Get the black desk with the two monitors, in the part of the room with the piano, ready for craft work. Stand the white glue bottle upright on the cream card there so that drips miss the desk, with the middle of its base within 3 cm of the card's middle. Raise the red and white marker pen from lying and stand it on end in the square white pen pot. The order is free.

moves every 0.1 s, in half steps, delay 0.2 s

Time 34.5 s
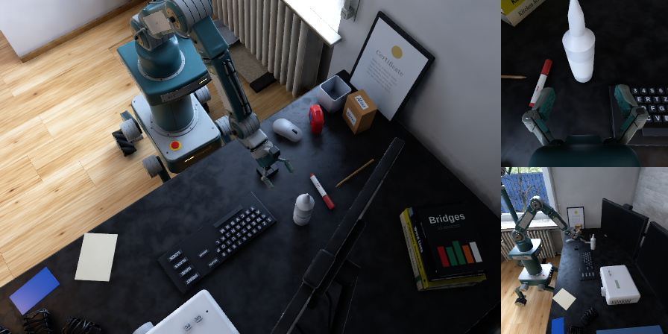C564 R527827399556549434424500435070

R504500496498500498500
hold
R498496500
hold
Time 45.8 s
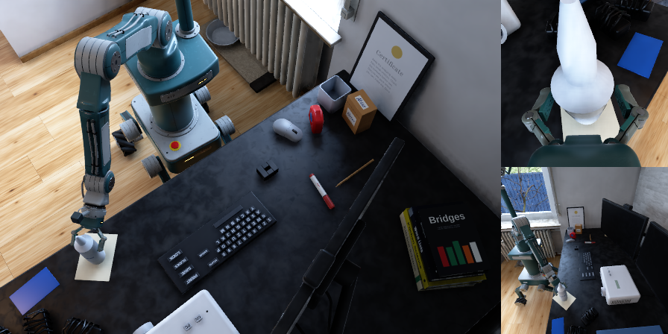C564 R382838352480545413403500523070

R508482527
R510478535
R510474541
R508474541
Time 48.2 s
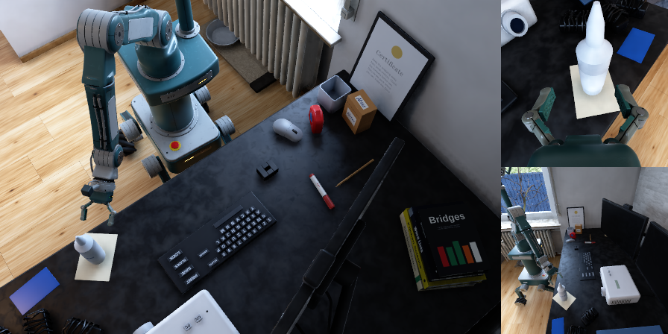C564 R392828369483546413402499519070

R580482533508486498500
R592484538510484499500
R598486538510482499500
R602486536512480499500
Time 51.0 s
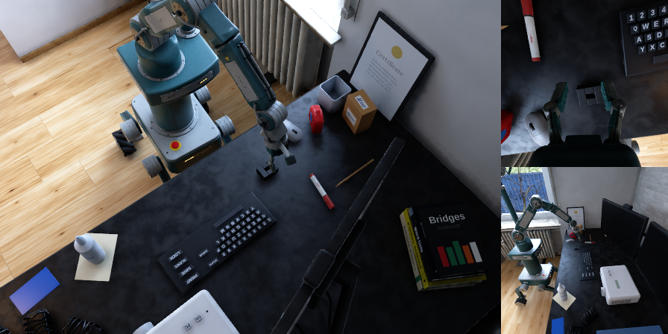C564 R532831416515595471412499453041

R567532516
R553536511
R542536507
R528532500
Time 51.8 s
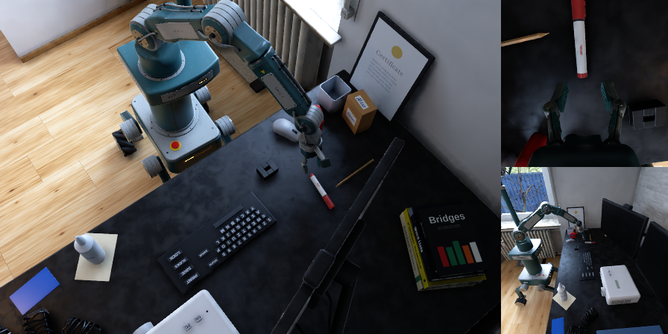C564 R552845420514595472412499453041

hold
hold
hold
hold
hold
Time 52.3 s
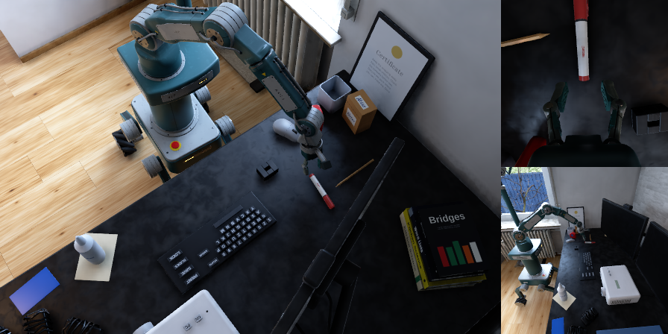C564 R552846419515595472412500453041

R496496500
R494496500
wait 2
R500498500500500500503
R502506498
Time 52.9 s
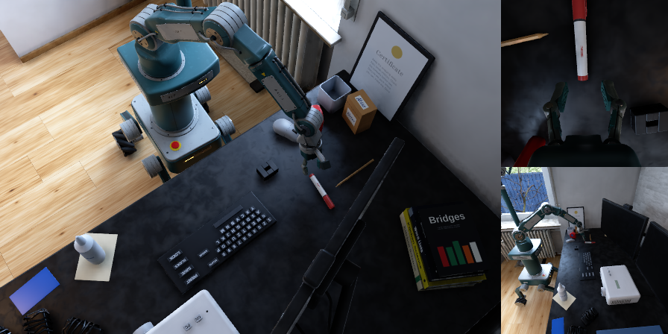C564 R551846419515595472412500453041

R504514496500500500495
R504522492
R507530490500500500490
R507532490
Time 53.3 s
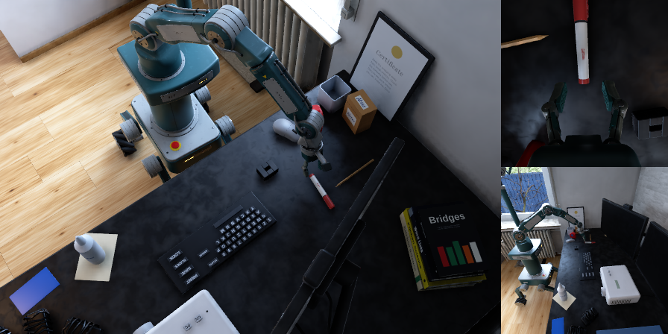C564 R553849418514595472412500453037

R506530492
R506524492
R502522494
R500514494
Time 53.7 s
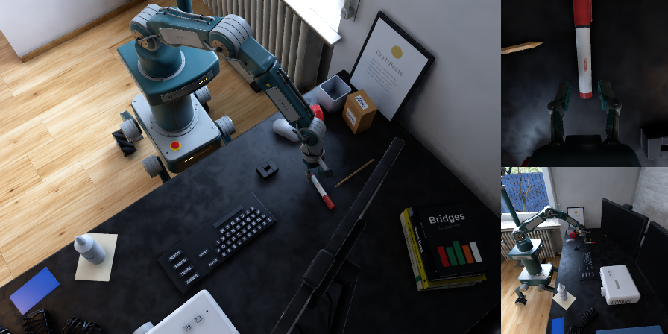C564 R555857416514595472412499453033

R498510496500500500503
R498502498500500498503
R498500500500500498503
R498498502500500500495
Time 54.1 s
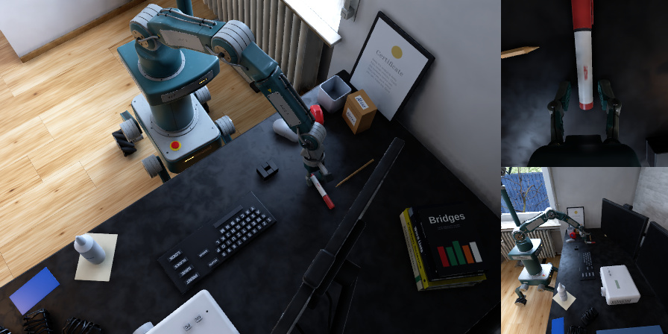C564 R555859415514595472412500453036

R498498502500500500464
hold
hold
hold
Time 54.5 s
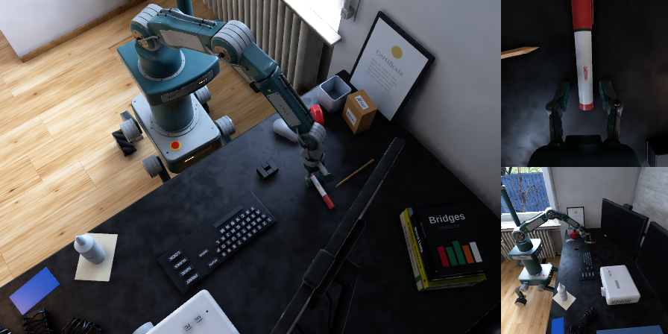C564 R555860415515595472412500453036

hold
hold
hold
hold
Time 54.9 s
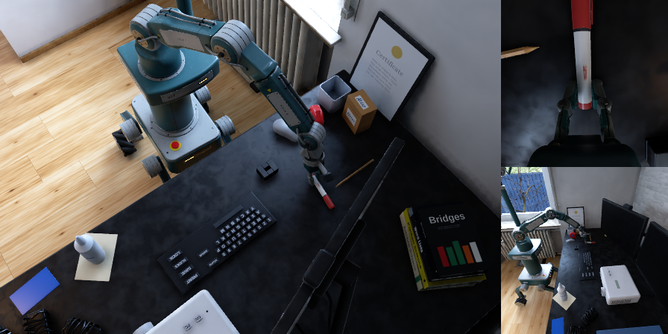C564 R555859415515595472412500453016

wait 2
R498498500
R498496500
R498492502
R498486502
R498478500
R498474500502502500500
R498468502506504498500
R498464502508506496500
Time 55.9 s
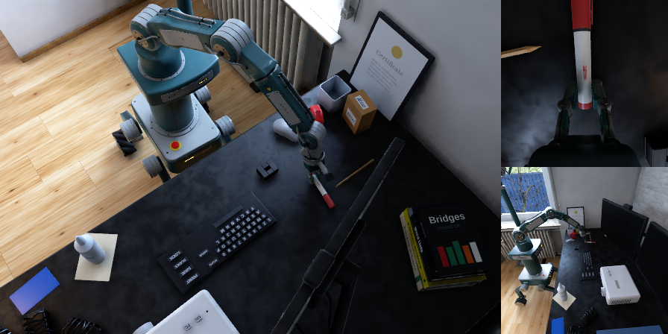C564 R555857416515595472412500453016

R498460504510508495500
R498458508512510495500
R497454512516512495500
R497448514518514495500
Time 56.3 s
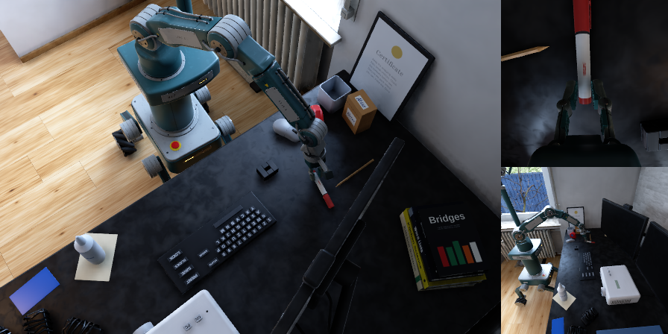C564 R555849416516596478409505458017

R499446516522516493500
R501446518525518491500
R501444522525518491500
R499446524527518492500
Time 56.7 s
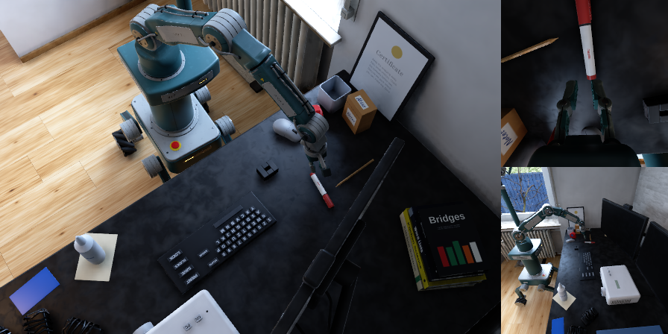C564 R555839419518598490406515470017

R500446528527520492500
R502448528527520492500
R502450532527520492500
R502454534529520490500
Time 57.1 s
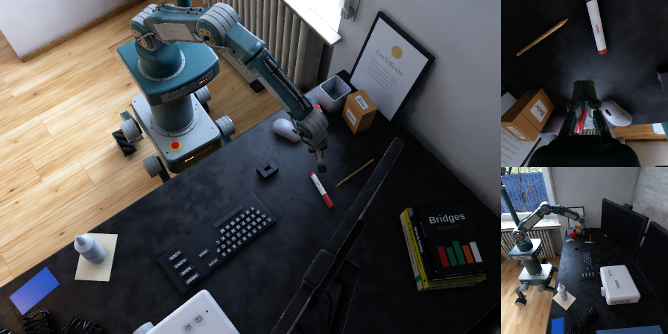C564 R556828425524597506404524487000

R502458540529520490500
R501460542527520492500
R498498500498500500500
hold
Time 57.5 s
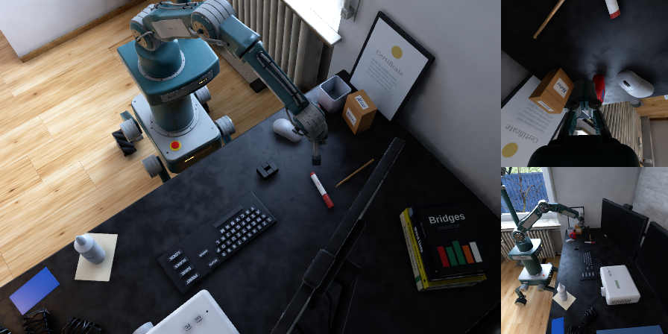C564 R557818434533592522406532510000

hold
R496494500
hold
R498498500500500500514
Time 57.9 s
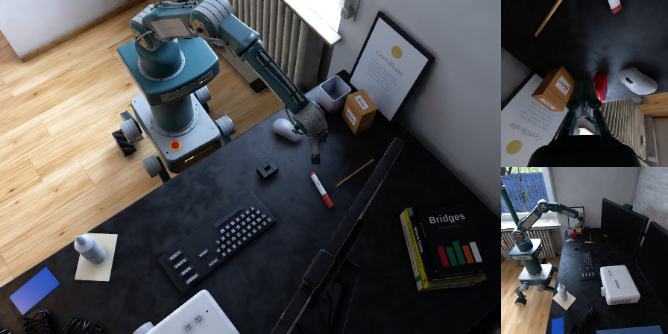C564 R557820431531593519405531505000

R498500498500498500508
R498502496500498500518
R497506488498496502500
R497512482496494504521
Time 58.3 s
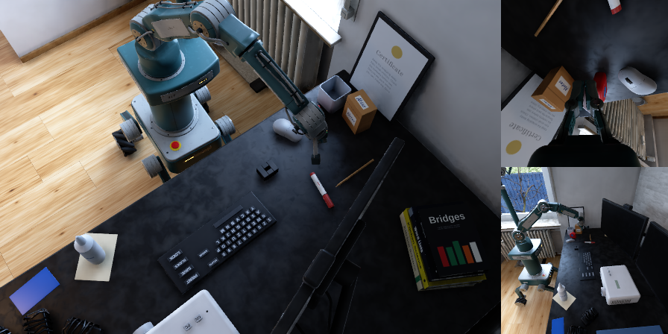C564 R556821431531593519405531504006

R497518476492490506500
R498524472490486507508
R498532468487482509500
R498542462485478513500
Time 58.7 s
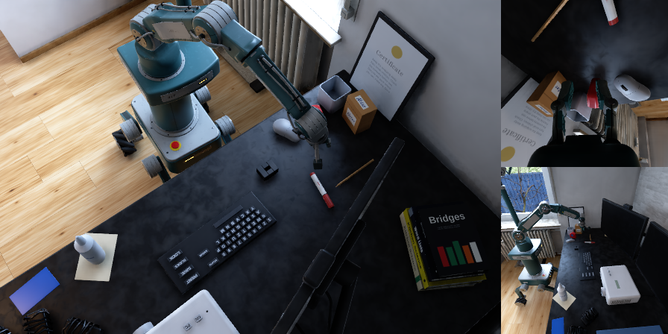C564 R557824427527595517404528497030

R498546464483476515500
R500548466483476515500
R500550470481476513500
R498552474483476513500
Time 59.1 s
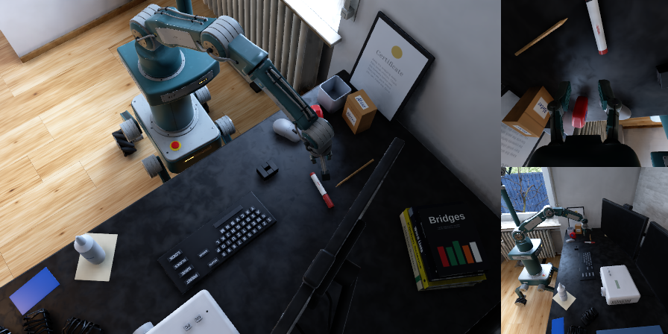C564 R557834419515598509404517479034

R497548478485480511500
R499544484487484509500
R500536492490488505500
R500532498494490504500
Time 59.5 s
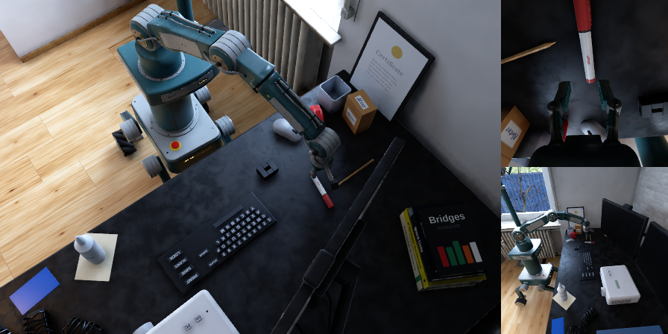C564 R557845413505600500407505462034

R498520498496494502500
R498512498
R496504500
hold
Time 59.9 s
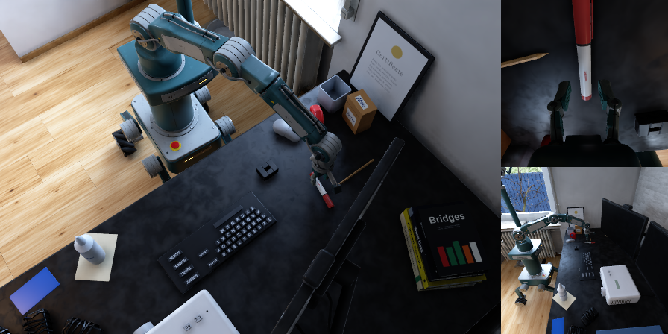C564 R557852412503600496410501456034

hold
hold
R498500500
R498504500
R498508500
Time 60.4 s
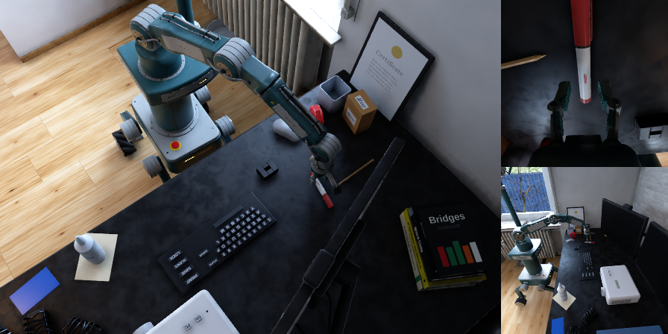C564 R557853412503600496410501456034

R498508500
R496508502
R496506502
R498506500
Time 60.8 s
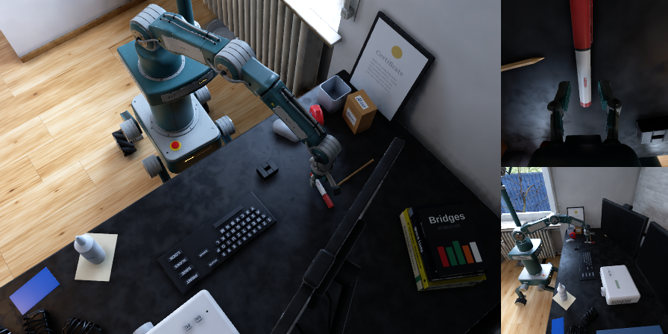C564 R557855412503600496410501456034

R498508500
R496508500
R498506500
R498504500
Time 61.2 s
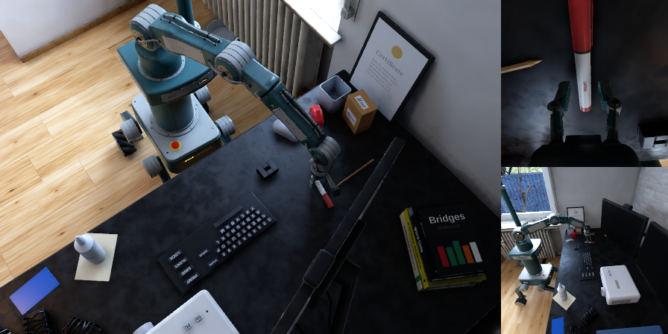C564 R557858412503600496410501456034

R498504502
R498502502
R498502500
R500500500
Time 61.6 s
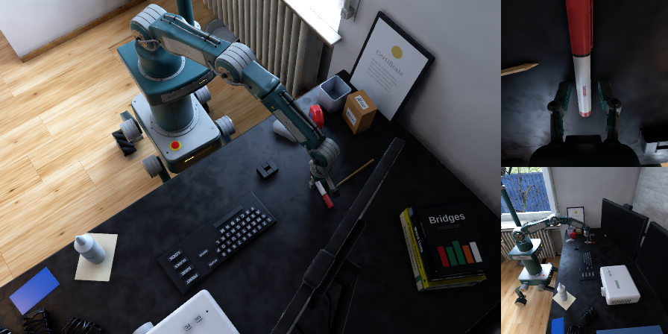C564 R557859412503600496410501457034

R498496500
hold
hold
hold
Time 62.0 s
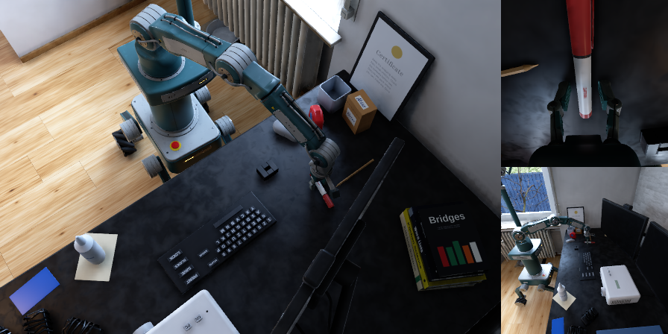C564 R557860412503600496410501457034

hold
hold
R498496502500500500466
R498496500
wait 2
R498498502
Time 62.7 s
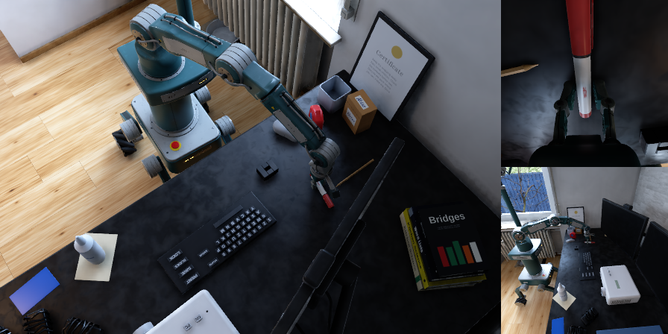C564 R557859412502600496410500457015

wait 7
R498496502
R498492502
R496488502
R496482500
R498480500
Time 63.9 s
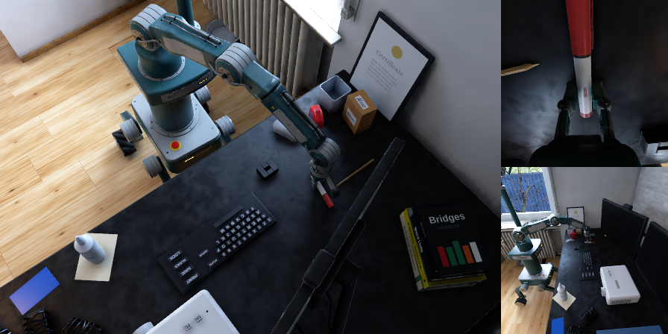C564 R557859412502600496410500457015

R498480502
R498482502
R498482502
R496484502
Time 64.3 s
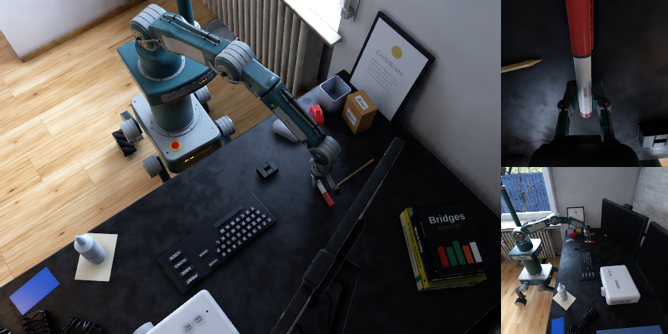C564 R557856412503600496410500457015

R496484500
hold
hold
hold
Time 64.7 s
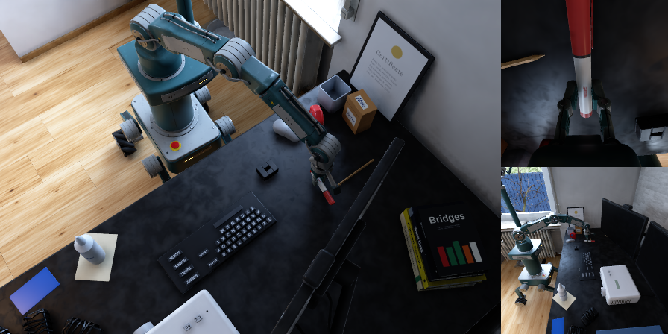C564 R557853412503600496410500457015

R498496502
R498492502
R498490502
R498486502502502500500
R496484502504502498500
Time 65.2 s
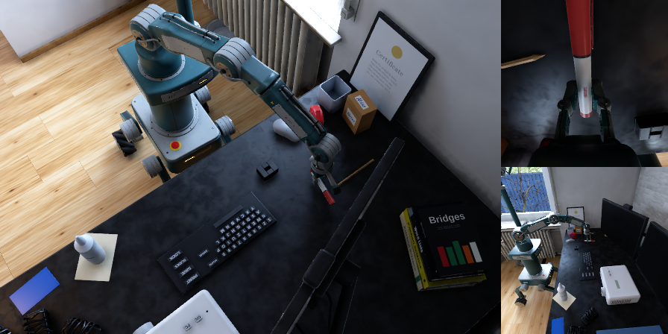C564 R557853412503600496410500457015

R496480502506502496500
R498476504510502497500
R498472506512502495500
R498470508516504495500
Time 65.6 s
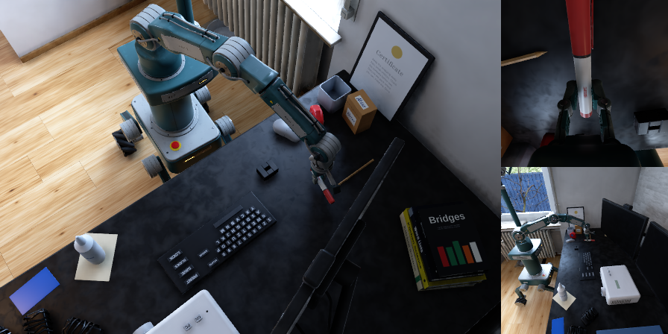C564 R557850413504600499409503458015

R497466510518506493500
R497464512520506493500
R497460514523506491500
R497460520525508491500
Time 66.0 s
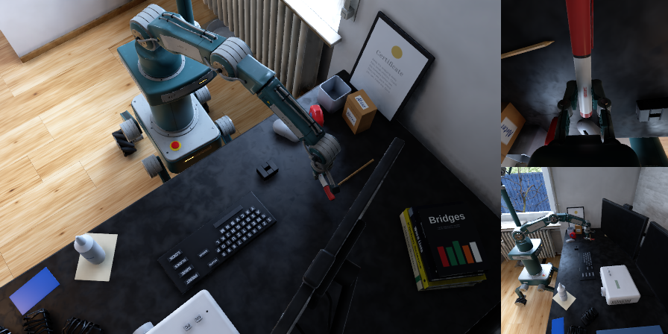C564 R557844414508599511408512462015

R495458524527510490500
R494456526529510490500
R494456528529510490500
R494456530529510492500
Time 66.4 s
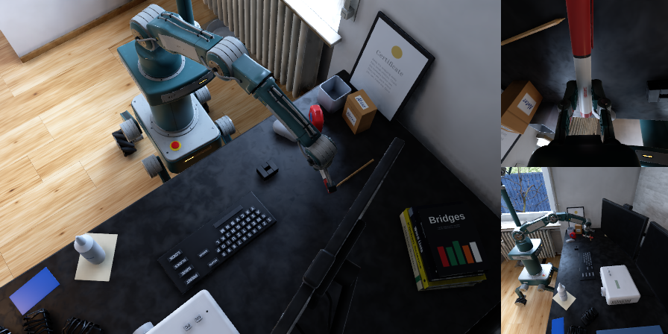C564 R556836418516595529407524471015

R496458532529512492500
R498462534529512492500
R498460536529512490500
R500464538529514490500
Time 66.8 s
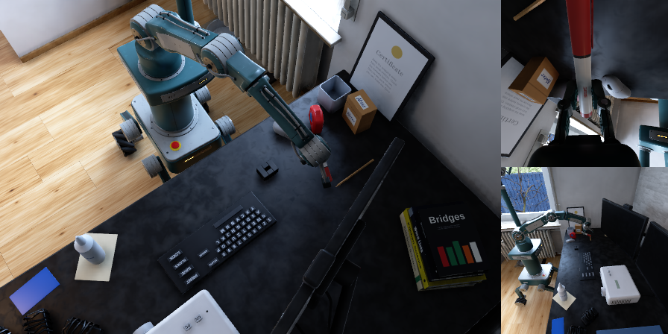C564 R556827425524585546407535485015

R502466538529514492500
R502468540529514492500
R501468542527514492500
R503470542527516492500
